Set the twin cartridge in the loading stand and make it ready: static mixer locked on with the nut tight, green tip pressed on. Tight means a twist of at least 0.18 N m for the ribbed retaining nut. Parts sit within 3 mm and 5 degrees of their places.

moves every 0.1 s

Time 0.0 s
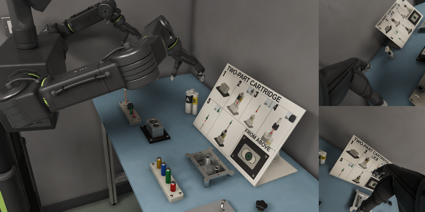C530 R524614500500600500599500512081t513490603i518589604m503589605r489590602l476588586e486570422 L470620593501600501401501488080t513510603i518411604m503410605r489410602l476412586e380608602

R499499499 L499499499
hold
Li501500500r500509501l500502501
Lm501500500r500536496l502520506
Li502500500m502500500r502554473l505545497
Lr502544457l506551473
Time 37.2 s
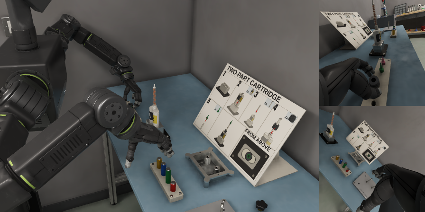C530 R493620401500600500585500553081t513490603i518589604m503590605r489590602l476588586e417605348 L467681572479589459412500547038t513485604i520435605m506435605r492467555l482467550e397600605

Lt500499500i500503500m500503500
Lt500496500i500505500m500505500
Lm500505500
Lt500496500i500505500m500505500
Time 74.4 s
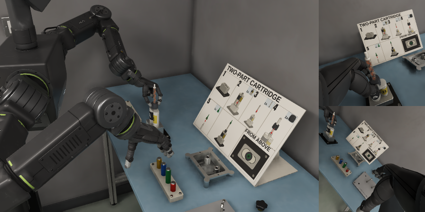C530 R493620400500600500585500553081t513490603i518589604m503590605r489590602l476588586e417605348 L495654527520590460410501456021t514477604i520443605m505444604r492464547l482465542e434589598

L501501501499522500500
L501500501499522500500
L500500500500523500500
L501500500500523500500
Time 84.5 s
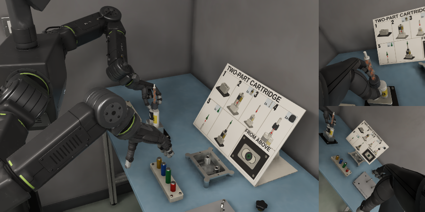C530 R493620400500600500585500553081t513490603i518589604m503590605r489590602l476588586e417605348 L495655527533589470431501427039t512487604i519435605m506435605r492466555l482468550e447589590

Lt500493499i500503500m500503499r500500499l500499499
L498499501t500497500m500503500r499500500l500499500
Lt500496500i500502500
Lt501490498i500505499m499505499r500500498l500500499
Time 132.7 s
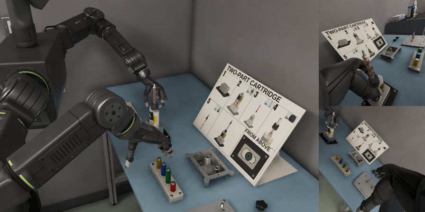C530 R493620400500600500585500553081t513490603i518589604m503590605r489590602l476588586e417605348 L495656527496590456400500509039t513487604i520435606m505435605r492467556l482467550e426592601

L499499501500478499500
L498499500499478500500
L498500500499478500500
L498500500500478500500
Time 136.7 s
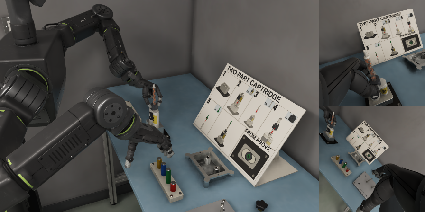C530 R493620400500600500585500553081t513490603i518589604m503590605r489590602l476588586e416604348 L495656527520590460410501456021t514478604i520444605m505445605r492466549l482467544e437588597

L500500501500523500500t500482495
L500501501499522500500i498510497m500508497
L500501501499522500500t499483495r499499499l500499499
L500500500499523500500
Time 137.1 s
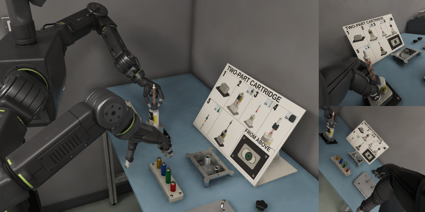C530 R493620400500600500585500553081t513490603i518589604m503590605r489590602l476588586e416604348 L495656527508589456402501482020t514478604i520444605m505445605r492465548l482465543e431587600

L500500500500523500500
L500501500500523500500
L500501500500523500500
L500501500500523500500
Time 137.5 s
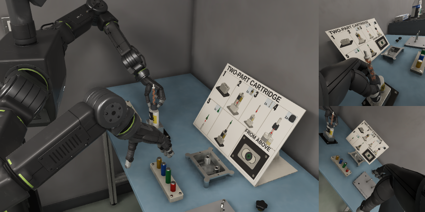C530 R493620400500600500585500553081t513490603i518589604m503590605r489590602l476588586e416604348 L495656527496589455401501511020t515478604i520445605m504445604r491465547l482465542e431581599

L500500500500522500500
L500500500500519500500t496483494r500499499
L500500499500514500500
L498499500500498500500
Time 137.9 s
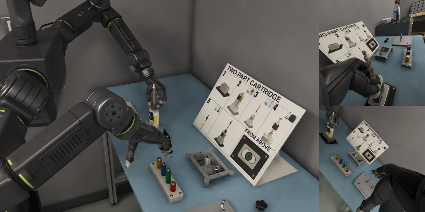C530 R493620400500600500585500553081t513490603i518589604m503590605r489590602l476588586e416604348 L496656528487589457405501531020t515478604i519445605m504446604r491464547l482465542e434577596

hold
hold
L498500500
hold
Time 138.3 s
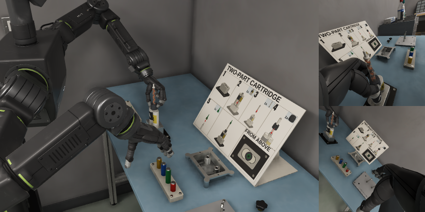C530 R493620400500600500585500553081t513490603i518589604m503590605r489590602l476588586e416604348 L496656528490589457403501524020t514478604i520445605m504445604r491464547l482465542e432579598

Lt496480493i499511496m501509497e505492496
L498500500500502500500t498473490i499515495m500512496
L499500500500504500500t498472489i498515495
L499500499500505500500m500513495
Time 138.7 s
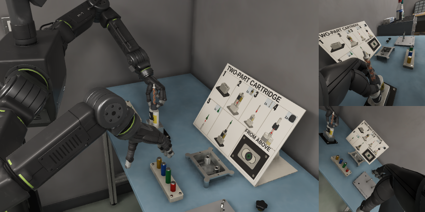C530 R493620400500600500585500553081t513490603i518589604m503590605r489590602l476588586e416604348 L496656528489589457404501527019t514477604i520445605m504445605r491464547l482465542e433577597

L499500499500506500500e504501498
L499500499500506500500t497473489
L499500499500506500500
L499500499500506500500
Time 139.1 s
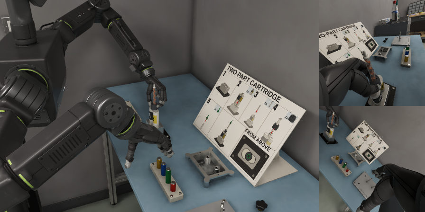C530 R493620400500600500585500553081t513490603i518589604m503590605r489590602l476588586e416604348 L496656528486590458405501532019t514477604i520445605m505445605r491464547l482465542e434578597

L499500499500506500500
L499500499500506500500
L499500499500507500500e496518505
L498500499499507500500
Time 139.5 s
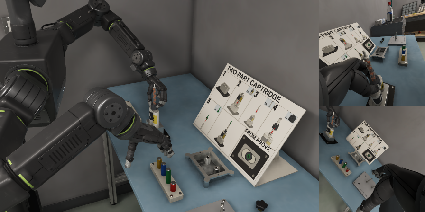C530 R493620400500600500585500553081t513490603i518589604m503590605r489590602l476588586e416604348 L496656527483590459408500540019t514478604i519445605m505446605r491464547l482465542e433582598

L498500500499506500500
L498500499499506500500
L498500499500506500500t496472488m500512496e499512502
L498499499500505500500
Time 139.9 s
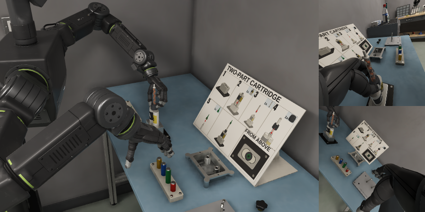C530 R493620400500600500585500553081t513490603i518589604m503590605r489590602l476588586e416604348 L496656527480589460411500546019t514477604i519445605m505445605r491464547l482465542e432586599

L498499500500504500500
hold
L499500500500502500500
L499500500500502500500
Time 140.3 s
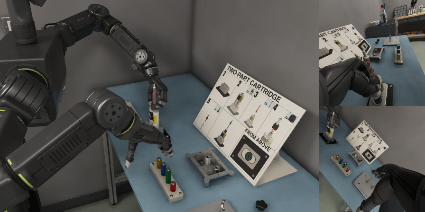C530 R493620400500600500585500553081t513490603i518589604m503590605r489590602l476588586e416604348 L496656527479589461412500548019t514477604i519445605m505445605r491464547l482465542e432588599

L499500500500503500500
hold
L499500500500503500500t495472488m500513495
hold
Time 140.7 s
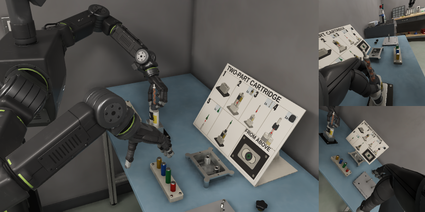C530 R493620400500600500585500553081t513490603i518589604m503590605r489590602l476588586e416604348 L496656527478589461414500550019t514477604i519445605m505445605r491464547l482465542e433588599

L499500500500503500500
hold
L498500500499503500500
hold
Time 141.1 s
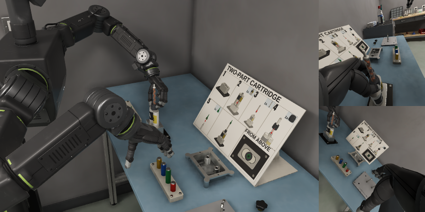C530 R493620400500600500585500553081t513490603i518589604m503590605r489590602l476588586e416604348 L496656527477589461415501552019t514477604i519445605m505445605r491464547l482465542e433589599

L499500500500503500500
hold
L499500500500503500500t494472488
hold
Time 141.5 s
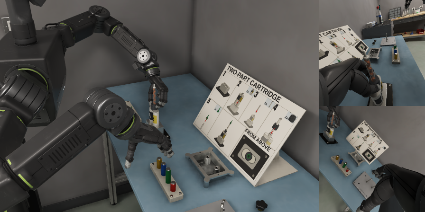C530 R493620400500600500585500553081t513490603i518589604m503590605r489590602l476588586e416604348 L496656527476589462416501554019t514477604i519445605m505445605r491464547l482465542e433590599

L499500500500503500500
hold
L499500500500500500500
hold
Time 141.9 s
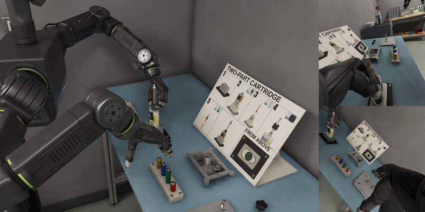C530 R493620400500600500585500553081t513490603i518589604m503590605r489590602l476588586e416604348 L496656527476589462416500555019t514477604i519445605m505445605r491464547l482465542e433590599

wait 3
Lt497475490i499513496m500511496
Lt496488497i500506499m500505499
Lt500501500i500499500m500500501
Lm500499500
Lt499501500i499498500m500498500
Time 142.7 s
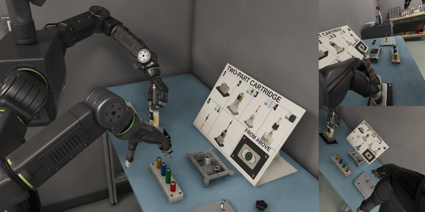C530 R493620400500600500585500553081t513490603i518589604m503590605r489590602l476588586e416604348 L496656527476589462416501555023t514480605i520444605m505444606r491464547l482465542e433590599

Lt499501500i500498500m500498500
Lt499503500i500496500m500496500
Lt499509500i500491500m500491500r500501503l500502502
Li500492500l500502505
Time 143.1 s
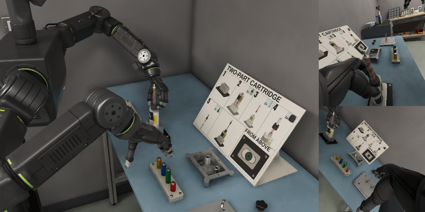C530 R493620400500600500585500553081t513490603i518589604m503590605r489590602l476588586e416604348 L496656527476589462417501555035t513485605i519437605m505437606r492465548l482466543e433590599

L499499500t499505500r500502506l500501503
Lr500501503l501501505
hold
Lr500500502
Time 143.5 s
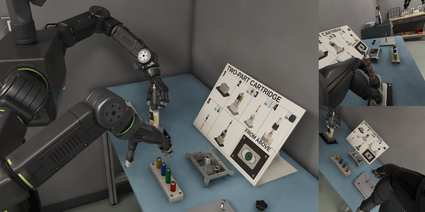C530 R493620400500600500585500553081t513490603i518589604m503590605r489590602l476588586e416604348 L496656527476589462417501555042t513488605i519434605m505434606r492466553l482468549e433590599

Lm501500500
Ll500500501
Lr500500502
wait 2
L501495504
L504491508
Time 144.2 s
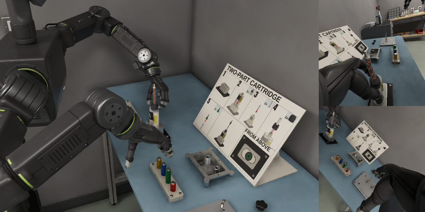C530 R493620400500600500585500553081t513490603i518589604m503590605r489590602l476588586e416604348 L497655528476589462417501555042t513488605i519434605m506434606r492466555l482468550e433590599

L508490513
L511491516
L513493520
L511495523
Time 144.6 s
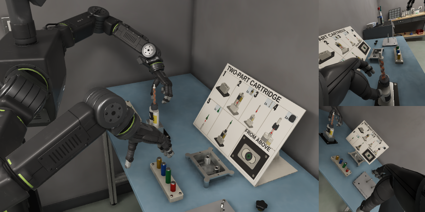C530 R493620400500600500585500553081t513490603i518589604m503590605r489590602l476588586e416604348 L501652534476589462417500555042t513488605i519434605m506434606r492466555l482468550e432590599

L503498524501498499500
L493499525503496498500
L483501525505493497500
L476501525507491496500t500499500
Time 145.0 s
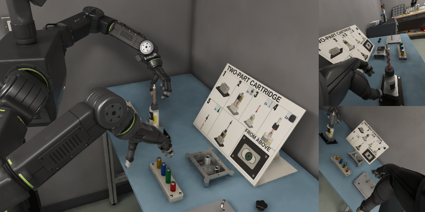C530 R493620400500600500585500553081t513490603i518589604m503590605r489590602l476588586e416604348 L498652543480591465414501550042t513488605i519434605m506434606r492466555l482468550e426591601

L471502523509489495500
L469503522511488494500m500501500
L468505520511487495500t500495499i500502500m500503499
L469506518511488496500t500498500m500502500
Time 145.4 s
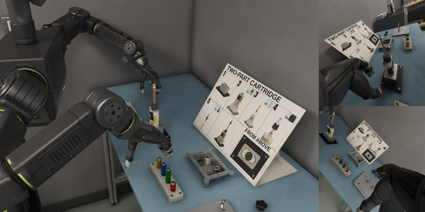C530 R493620400500600500585500553081t513490603i518589604m503590605r489590602l476588586e416604348 L488654551491596474407501537038t513485604i519435605m506436605r492466555l482468550e410592605

L469508517511488497500t500495500i500503500m500503500
L469510516511488497500t500501500i501500500m499500500
L470513514511488497500t500501500i500501500
L471514511511489497500t500499500m500501500
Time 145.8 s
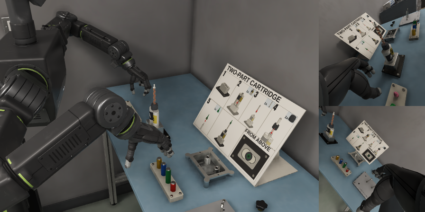C530 R493620400500600500585500553081t513490603i518589604m503590605r489590602l476588586e416604348 L477658557498599486403501522036t513485604i520436605m505436605r492466555l482468550e395596605

L475516508510491498500t500499500m500501500
L480516505509492499500t500498500i500502500m500502500
L484518504507494499500t500496500i500503500m500502500
L488518502506495499500t500499500i500502500e500497500
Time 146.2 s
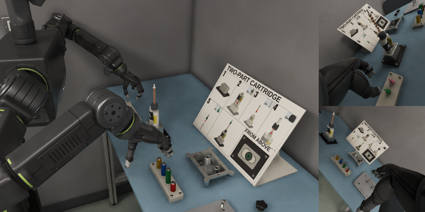C530 R493620400500600500585500553081t513490603i518589604m503590605r489590602l476588586e416603348 L471664559501600496401501513031t513482605i520439605m505439605r492466555l482468550e389598605

L490519501505496499500t500495499i500502499m500502499
L492517500503497500500t500501500i501500500m501500500
L495512500502498500500m500499500
L497506500i500499501m500499501
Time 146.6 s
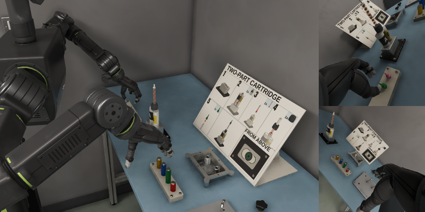C530 R493620400500600500585500553081t513490603i518589604m503590605r489590602l476588586e416603348 L469669559501600500400501509030t513482604i520439605m505439605r492466555l482468550e391597605

Lt500501500
Lt500499500i500501500
Lt500499500m500501500
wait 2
L499501500
L499503500
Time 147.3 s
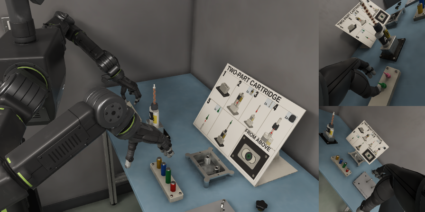C530 R493620400500600500585500553081t513490603i518589604m503590605r489590602l476588586e416603348 L468670559501600500400501509029t513482604i520440605m505439605r492466555l482468550e391597605

L499505500
L499506500m500501500
L500506500
L499507500
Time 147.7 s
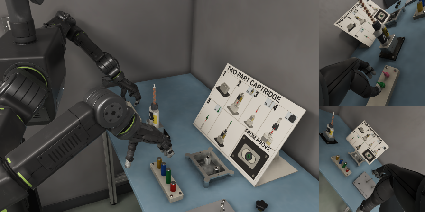C530 R493620400500600500585500553081t513490603i518589604m503590605r489590602l476588586e416603348 L469672559501600500400501509029t513482604i520440605m505440605r492466555l482468550e392597605

L499507500
L499507499t500499500i500501500
L499506499
L499506500
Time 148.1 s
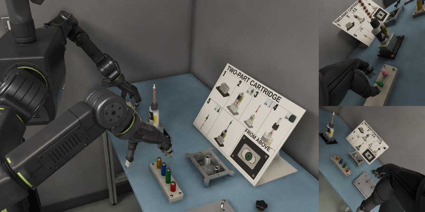C530 R493620400500600500585500553081t513490603i518589604m503590605r489590602l476588586e416603348 L468674559501600500400501509028t513481605i520440605m505440605r492466555l482468550e395597605

L499506500
L499506500m500501500
L500506500
L499507500
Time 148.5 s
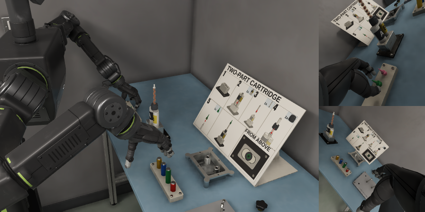C530 R493620400500600500585500553081t513490603i518589604m503590605r489590602l476588586e416603348 L469677559501600500400501509027t513481605i520441605m505441605r492466555l482468550e396597605

L499507500
L499507500i500501500
L500506500t500499500
L499506500
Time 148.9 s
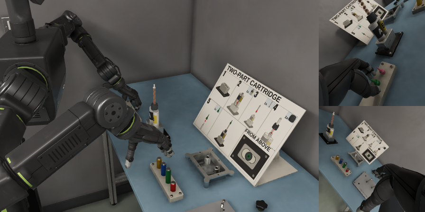C530 R493620400500600500585500553081t513490603i518589604m503590605r489590602l476588586e416603348 L469680559501600500400501509026t513480605i520441605m505441605r492466555l482468550e399597605

L499506500
L499506500
hold
L499502500
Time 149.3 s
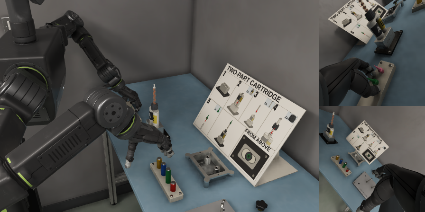C530 R493620400500600500585500553081t513490603i518589604m503590605r489590602l476588586e416603348 L469682559501600500400501510026t513480605i520442605m505441605r492466555l482468550e401597606

hold
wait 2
Lt500495500i500505500m500505500
hold
Lt500495500i500506500m500506500
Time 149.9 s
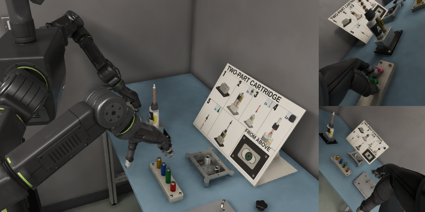C530 R493620400500600500585500553081t513490603i518589604m503590605r489590602l476588586e416603348 L469682559501600500400501509019t513477605i520445606m505445606r492466555l482468550e401597606

Lt500496500i500506500m500506500
Lt500496500i500506500m500506500
Lt499496500i500506500m500506500
Lt499500500i500506500m500501500
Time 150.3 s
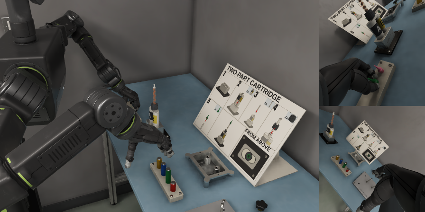C530 R493620400500600500585500553081t513490603i518589604m503590605r489590602l476588586e416603348 L469682559501600500400501509009t513473605i520452606m505450606r492466555l482468550e401597606

Li499506500m500500499
Lt500493498i499503499m500504498
Lt502484495i498504497m500508496r500500498l500499498
Lt502482494i498505496m499509496l501500498
